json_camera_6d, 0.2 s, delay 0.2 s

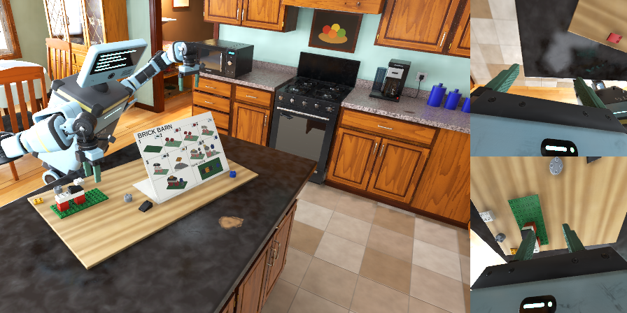R -530 72 1224, -7 88 47, 78 34 -52, 54. L -260 -394 1854, -7 88 47, -62 32 -71, 110. Base. Camera 831, 7 -88 -47
{"right": {"position": [-0.530, 0.072, 1.224], "rotation": [0.621, -0.328, 0.712, 0.780, 0.344, -0.522], "gripper": 0.054}, "left": {"position": [-0.260, -0.394, 1.854], "rotation": [0.780, 0.342, -0.525, -0.622, 0.324, -0.713], "gripper": 0.110}, "base": [0.000, 0.000, 0.000]}

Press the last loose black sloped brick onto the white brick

{"right": {"position": [-0.484, 0.079, 1.231], "rotation": [0.600, -0.338, 0.725, 0.797, 0.332, -0.504], "gripper": 0.054}, "left": {"position": [-0.260, -0.393, 1.854], "rotation": [0.780, 0.343, -0.524, -0.622, 0.323, -0.713], "gripper": 0.110}, "base": [0.000, 0.000, 0.000]}
